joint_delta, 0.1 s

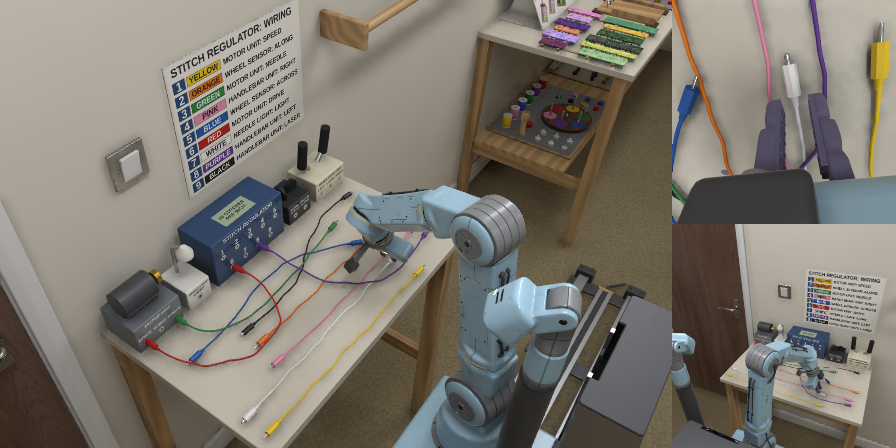R joints 13 3 -1 122 -46 61 77, 399 -160 891, 0 -40 -92, -100 -1 0, 19. Torso joints 310. Base. Camera -134 749 1939, 44 -59 -67, -80 -59 -1

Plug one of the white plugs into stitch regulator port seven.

R502503498506500488506500 B500500500
